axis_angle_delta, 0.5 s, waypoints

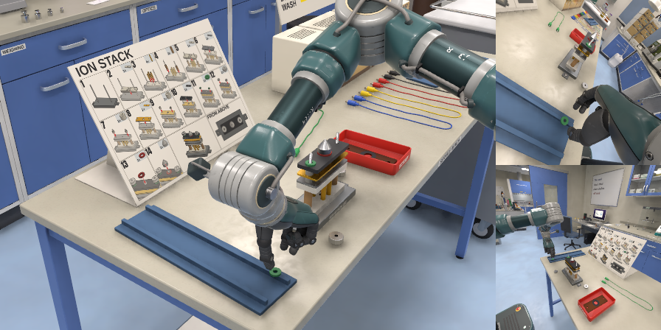R 432 -129 64, 0 -3 -100, -22 -97 3, 35, tips 15 22 124, 24 72 125, 6 72 125, -10 40 66, -21 39 59. Base. Camera 167 528 636, 38 -78 -50, -90 -44 0

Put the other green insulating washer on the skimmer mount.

position: 0.6 -0.3 -2.4; gripper: 3.2; thumb: 0.0 0.2 0.0; index: 0.0 -0.2 0.0; middle: 0.1 -0.1 0.0; ring: 0.1 0.0 0.0; little: 0.0 0.0 0.0
base: 0.0 0.0 0.0
